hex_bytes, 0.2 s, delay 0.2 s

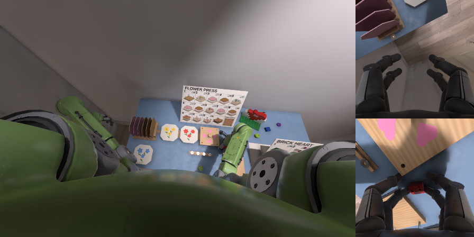R 334 867 178, -9 99 -12, 62 15 77, 48, tips 18 -33 147, 18 31 146, -18 29 146, -18 -18 144. L -443 675 247, 0 100 -1, -54 0 -84, 58, tips 19 37 146, 18 -37 147, -18 -37 147, -18 37 146. Base. Camera 1666, 0 91 42, 100 0 0

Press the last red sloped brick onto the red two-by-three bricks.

8008008008008008009758008008008008037FD8008008008008117FD8008008008008008008B5800800800800800800800800800800800800800800800
